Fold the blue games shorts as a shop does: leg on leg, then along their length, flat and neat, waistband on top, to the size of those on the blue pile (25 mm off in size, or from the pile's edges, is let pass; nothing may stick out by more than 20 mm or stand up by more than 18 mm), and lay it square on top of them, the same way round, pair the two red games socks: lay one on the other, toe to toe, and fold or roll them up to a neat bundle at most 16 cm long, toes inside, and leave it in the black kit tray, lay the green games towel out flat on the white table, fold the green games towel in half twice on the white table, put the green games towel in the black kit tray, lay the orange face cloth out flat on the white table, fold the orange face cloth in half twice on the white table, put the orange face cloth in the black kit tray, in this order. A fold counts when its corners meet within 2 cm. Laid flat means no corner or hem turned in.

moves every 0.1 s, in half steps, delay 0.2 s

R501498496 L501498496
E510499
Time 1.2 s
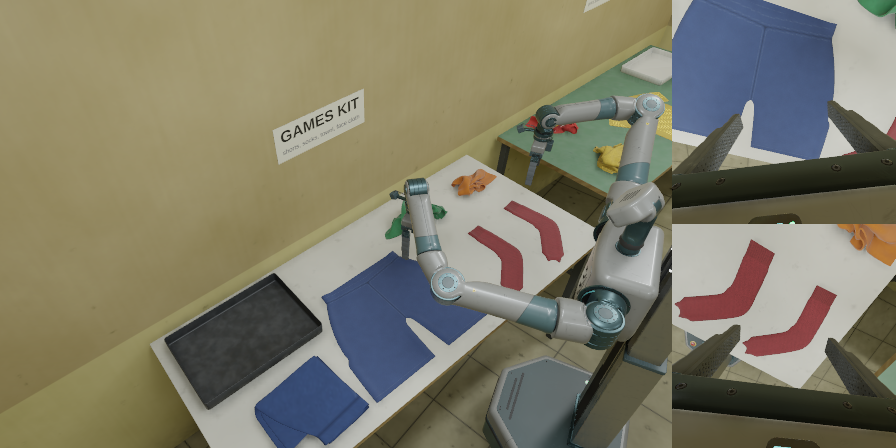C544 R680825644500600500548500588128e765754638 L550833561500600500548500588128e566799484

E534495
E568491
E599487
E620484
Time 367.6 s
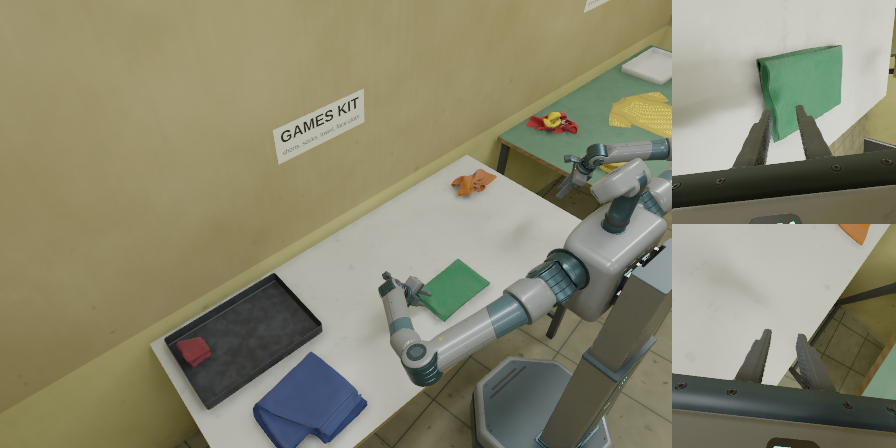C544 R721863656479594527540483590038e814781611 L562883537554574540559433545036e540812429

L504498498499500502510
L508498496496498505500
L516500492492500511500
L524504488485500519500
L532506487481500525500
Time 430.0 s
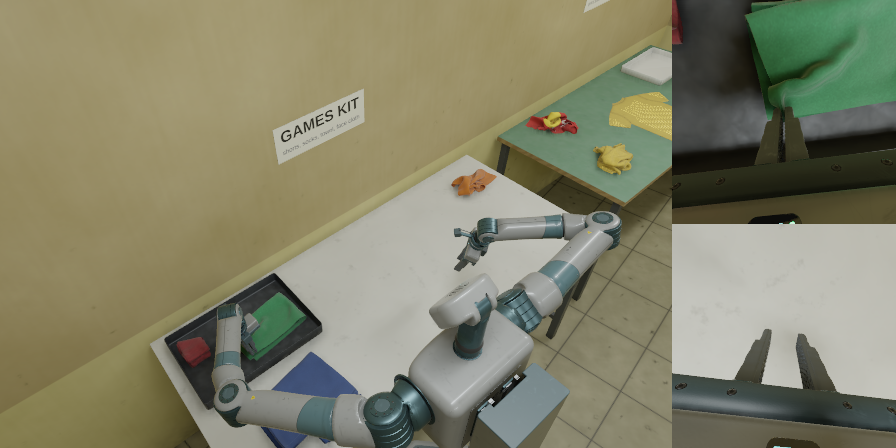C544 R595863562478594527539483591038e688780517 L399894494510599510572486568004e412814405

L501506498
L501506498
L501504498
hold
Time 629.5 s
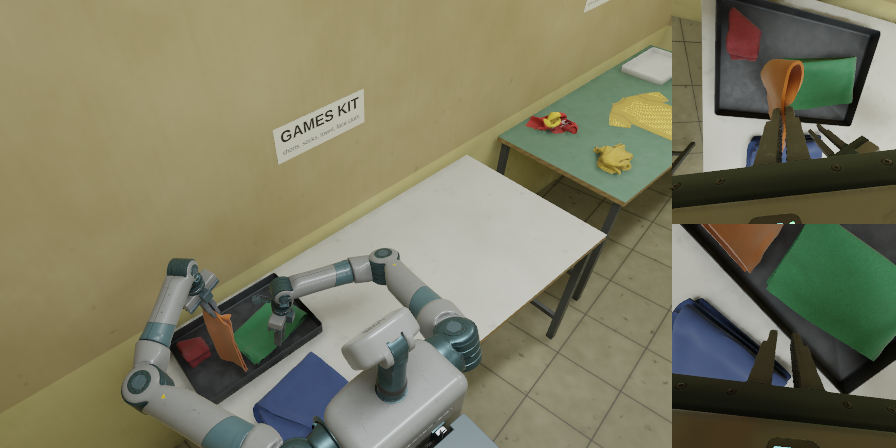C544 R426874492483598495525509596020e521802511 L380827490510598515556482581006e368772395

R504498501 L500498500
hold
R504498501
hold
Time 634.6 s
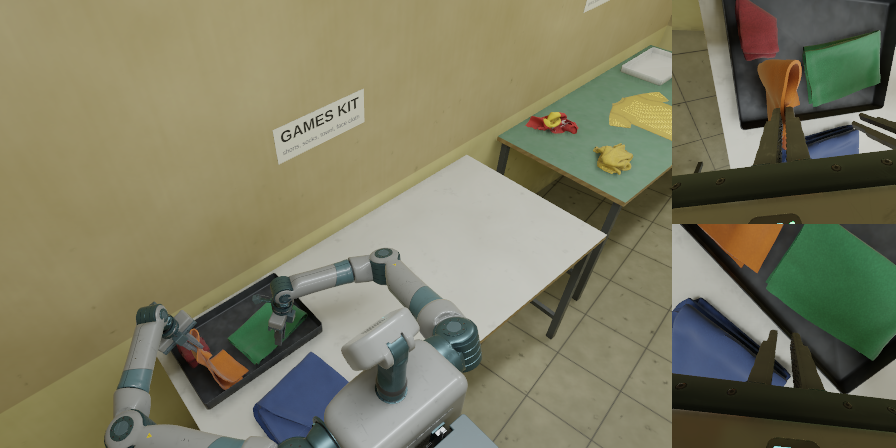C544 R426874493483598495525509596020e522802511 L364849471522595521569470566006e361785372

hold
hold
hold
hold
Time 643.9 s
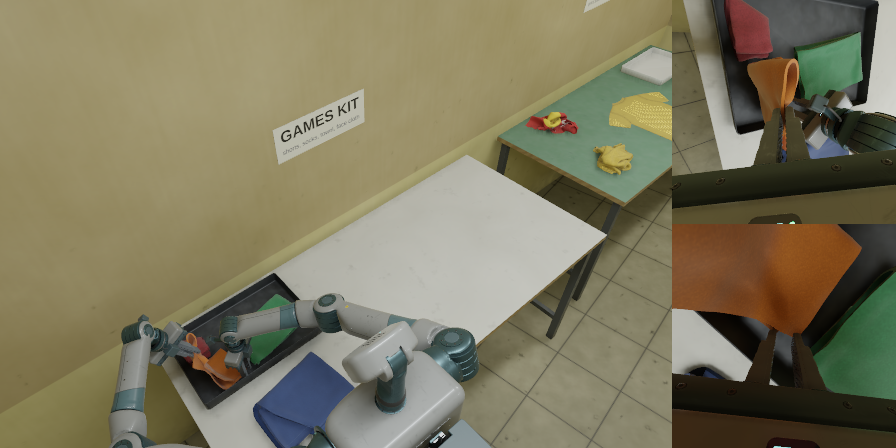C544 R394901478501600500522500598020e477815477 L363851469533589531565455561006e359797365

hold
R504500498500500500497
hold
R506500499500500500497
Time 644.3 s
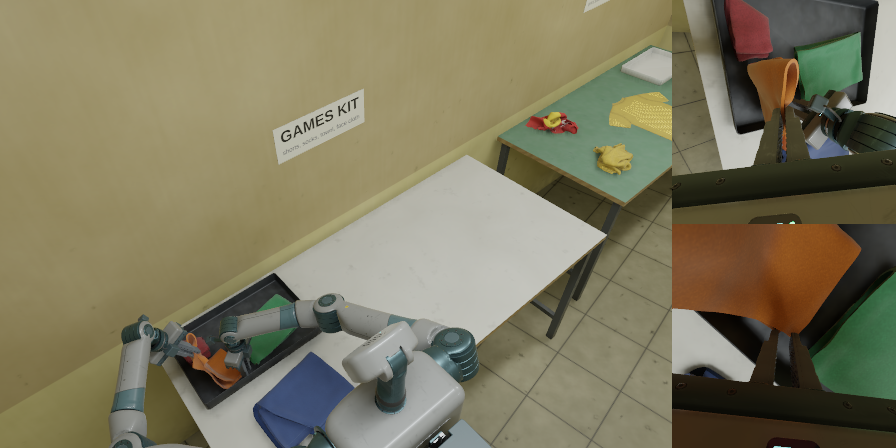C544 R394901478501600500522500598014e477815477 L363851469533589531565455561006e359797365

hold
R506500499500500500497
hold
R503500500500500500497
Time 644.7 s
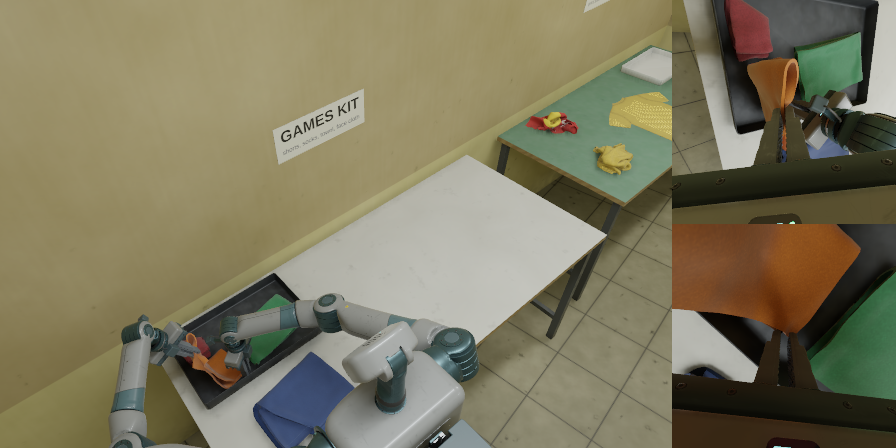C544 R394901478501600500522500598007e477815477 L363851469533589531565455561006e359797365

hold
R504500498500500500504
hold
R505500496
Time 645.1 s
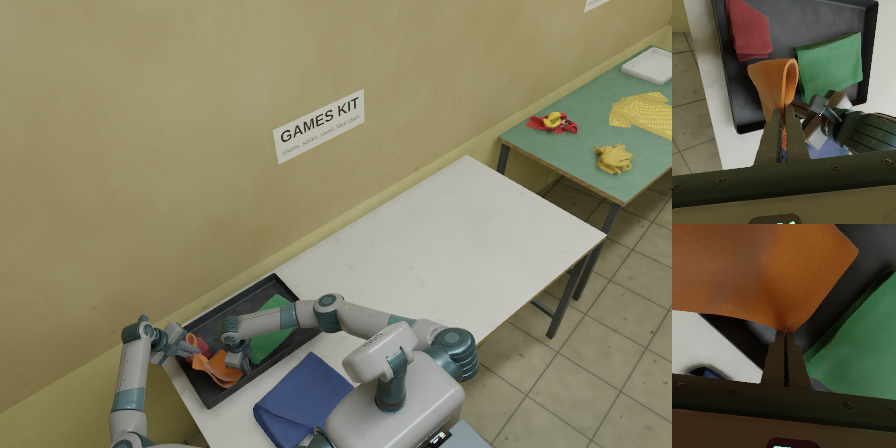C544 R394901478501600500522500598002e477815477 L363851469533589531565455561006e359797365

hold
R506500495
R506500495
R508500493
hold
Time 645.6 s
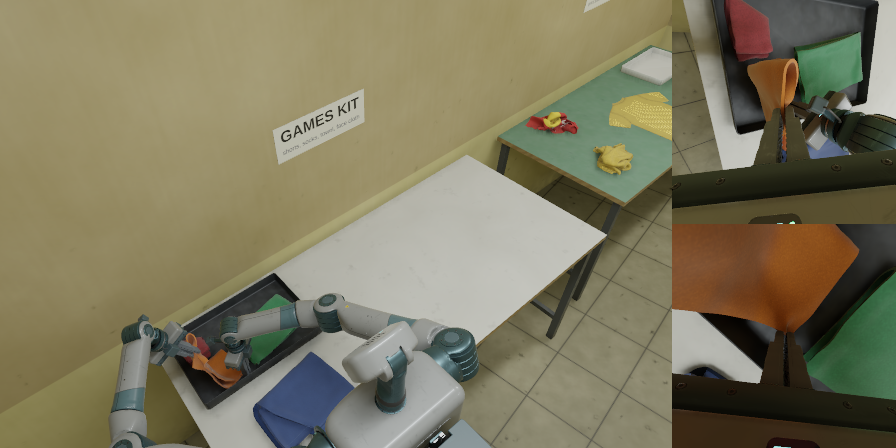C544 R394901478500600500522500598003e478815477 L363851469533589531565455561006e359797365

hold
hold
hold
hold
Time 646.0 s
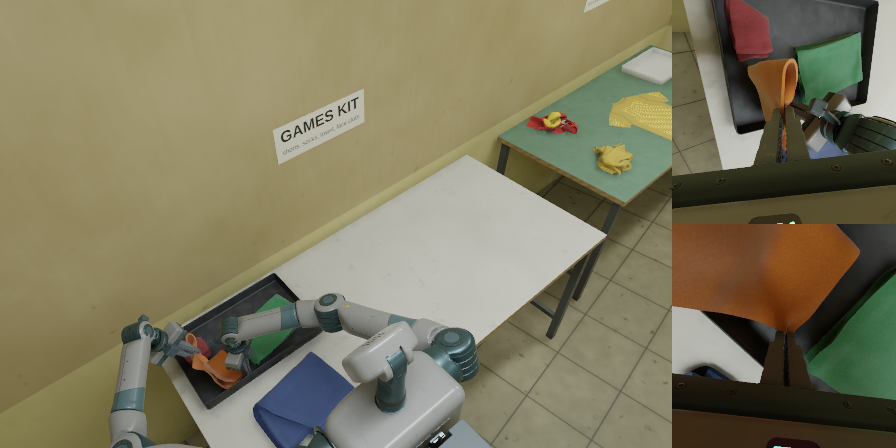C544 R394901477500600500522500598003e478816478 L363851469533589531565455561006e359797365

R507500498500502500500 L500498497501500498500
L498498496502502497500
R507500498500506500500 L493500490505502496500
R505500496500508500500 L490502487506504495500
R505500496500510500500 L483504482508504493500
R505500496500510500500 L479504481509504492500
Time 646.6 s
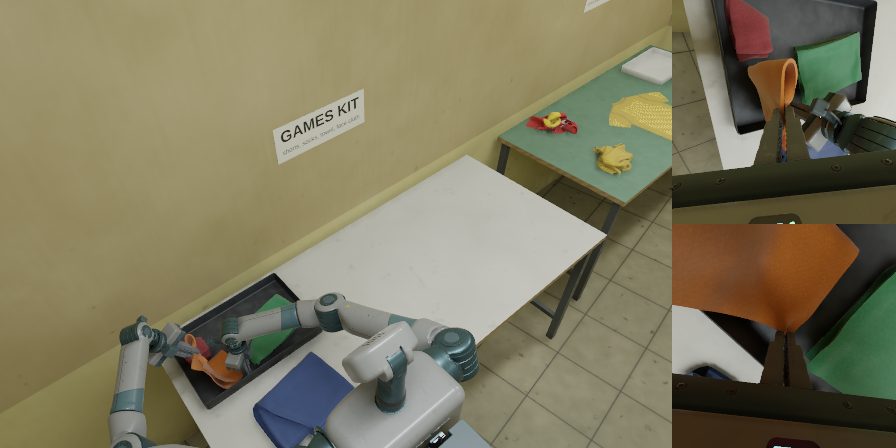C544 R394901477500600500523499597003e478816478 L362851469534588532565453560006e359797364

R505500496500510500500 L477506480508504489500
R505500496498512499500 L477506480508504489500
R508500496498512499500 L479506479510506490500
R508500496500512500500 L477504480509506492500
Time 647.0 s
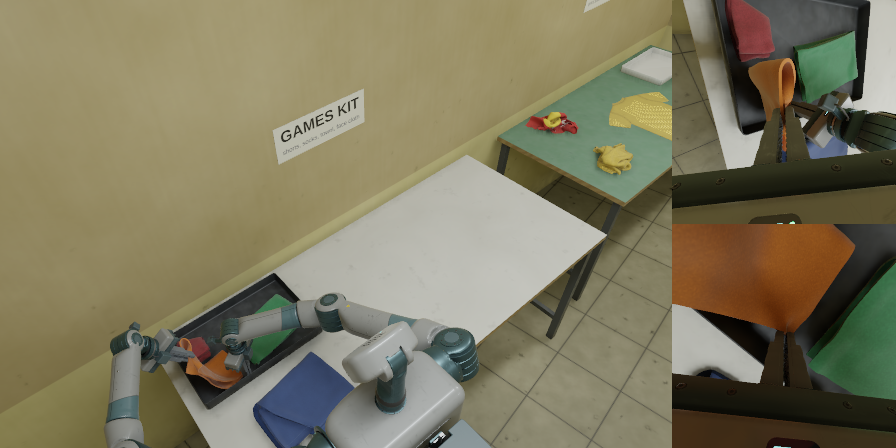C544 R395901476500600501530499596003e479816478 L358853465540585535564447556006e359800360

R508500496500510500500 L480504480509504492500
R507500498500510500500 L483504482508504493500
L488502486505502494500
R504500498500506500500 L492502491
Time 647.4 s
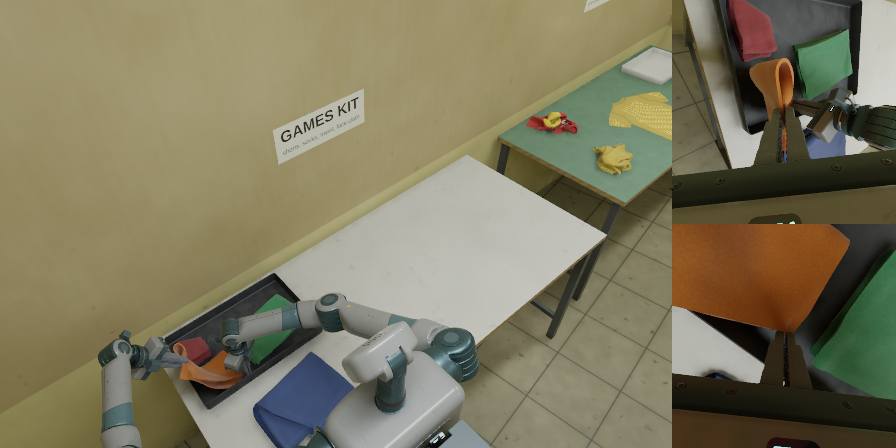C544 R395901476500600501535499594003e479816478 L354854462545581538562441551006e359802359

L496500495
hold
hold
hold
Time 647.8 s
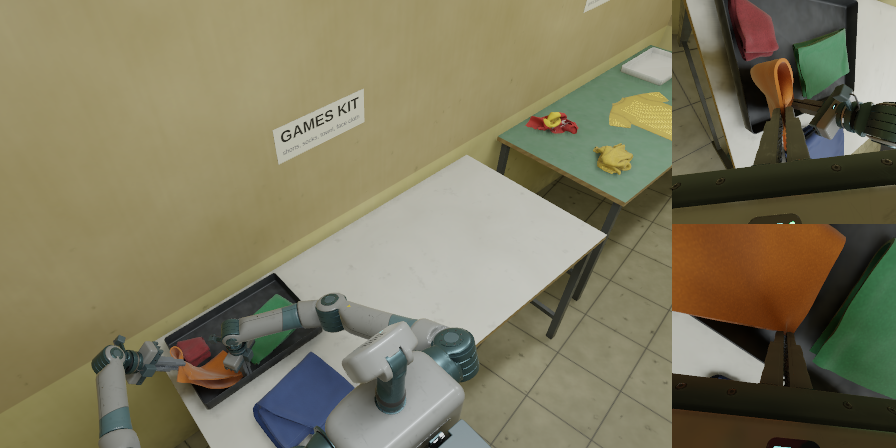C544 R395901476500600500539500592003e479817478 L352855461548579539561438550006e359803358

L503500500e500494510
L503504500498502503500
L504510501496500509500
L504516501492500514500
L506522502487500518500
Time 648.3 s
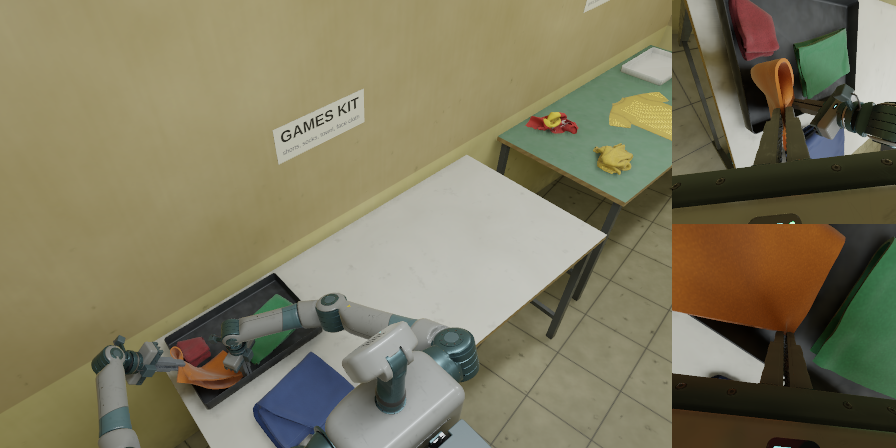C544 R395901476500600500539500592003e479816478 L351856460547580538562440550006e359802358

L508524503485500519500
L509526504483500519500
L509526504483500522500
L511524506483500522500
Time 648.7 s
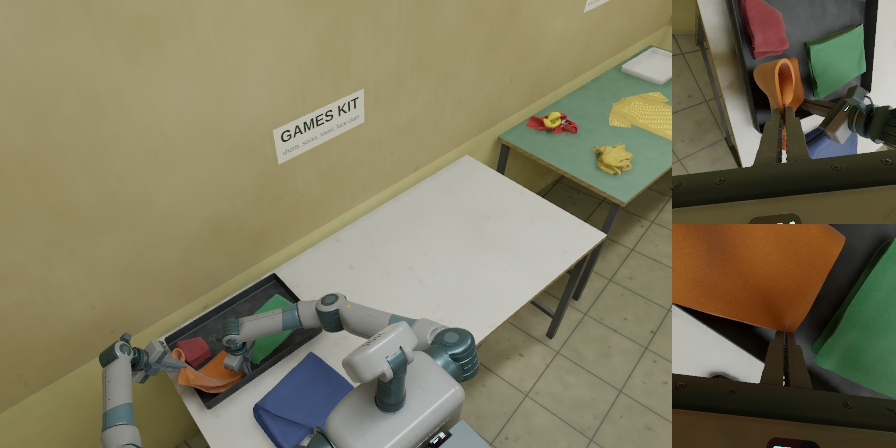C544 R395901476500600500539500592003e479817478 L352859461540585533567448554006e359801360

L512522504482500524500
L514522505480500523500
L515520507481500521500
L516516509484500521500
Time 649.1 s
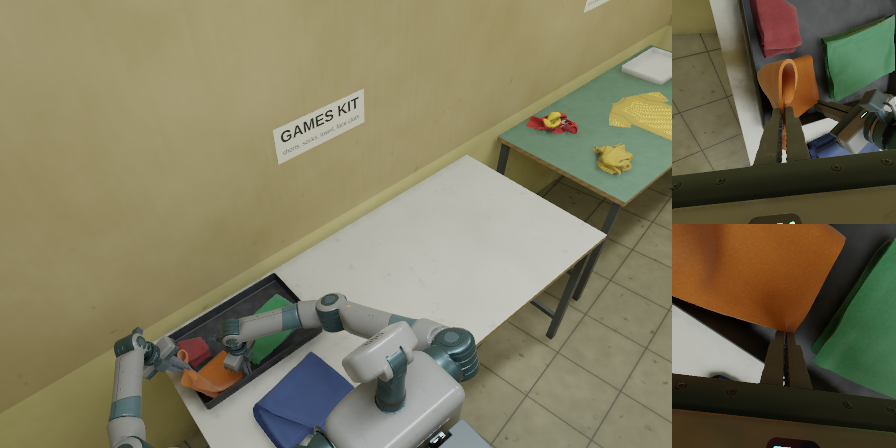C544 R395901476500600500539500592003e479816478 L353864462529593524572462558006e359800363

L514512508485500519500
L514510505489500514500
L508506503493500510500
L506502502495500506500
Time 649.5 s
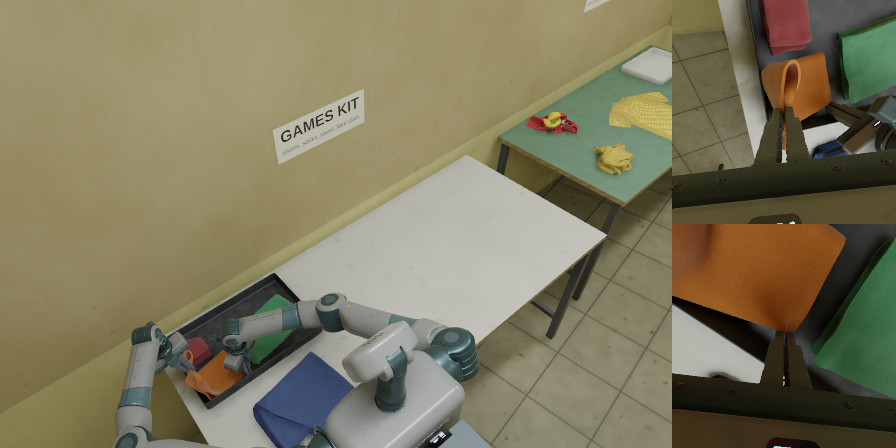C544 R395901476500600500539500592003e479816478 L355867463517598514576478561006e360798370

L504498501
hold
hold
hold
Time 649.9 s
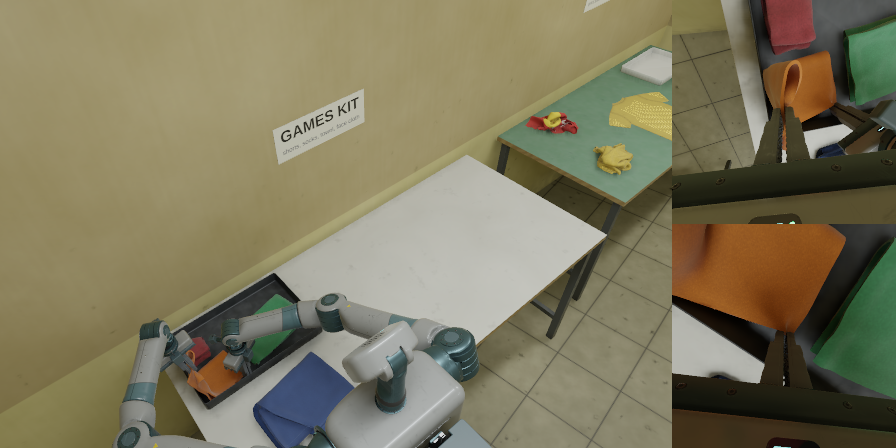C544 R395901476500600500539500592003e479816478 L356868464513598511577483562006e361798371

hold
L501494498501500498500
L498490496
L492482491504502495500
L487476490506502492500
L482472491507502490500
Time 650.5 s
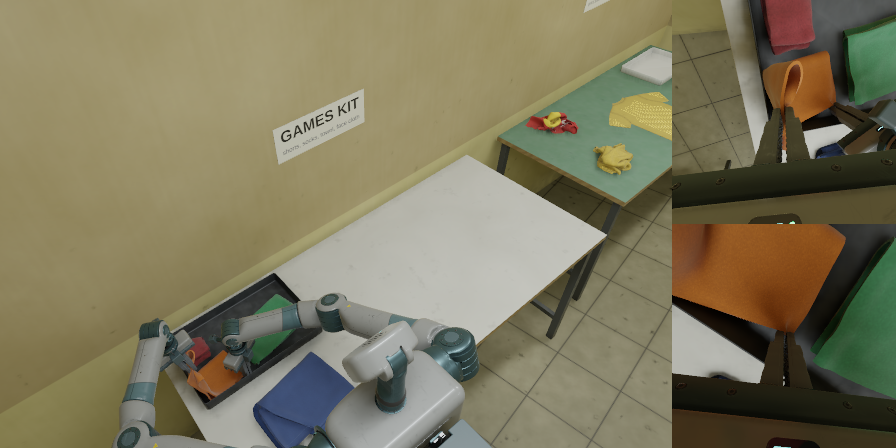C544 R395901476500600500539500592003e479816478 L356867463514598512576482562006e360798371

L482474494510502490500
L484478501510502490500
L487484508508502489500
L489490512504504495500
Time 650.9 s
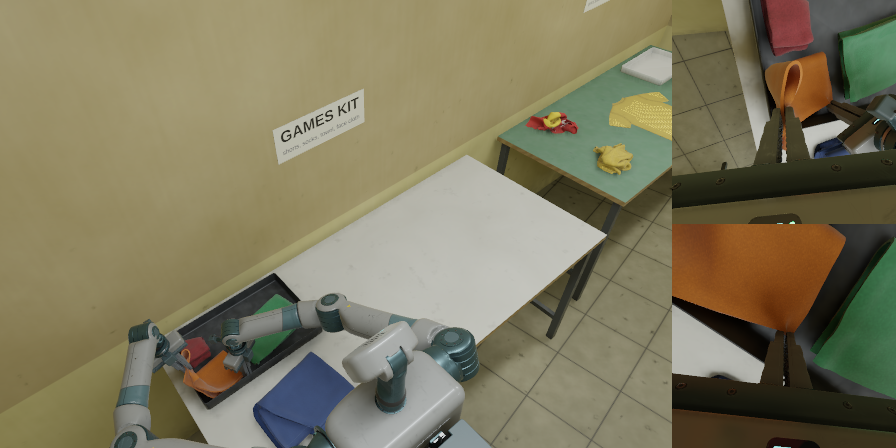C544 R395901476500600500539500592003e479816478 L352863462520597516576474560006e360797368

L492496514499504502500
L499502512494504508500
L504508508493502512500
L512512507493500512500
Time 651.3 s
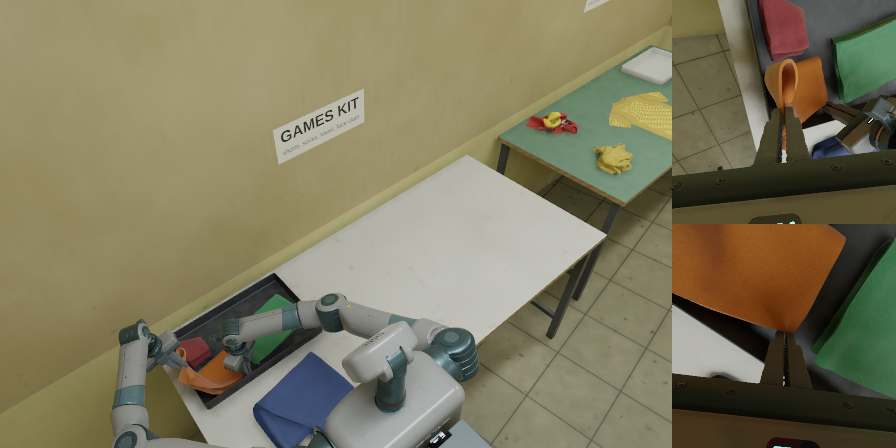C544 R395901476500600500539500592003e479816478 L350862464523596517576471558006e360797371

L517516508492500514500e506496525
L518518509490500513500e508494529
L520520510492500511500
L518516509494500508500
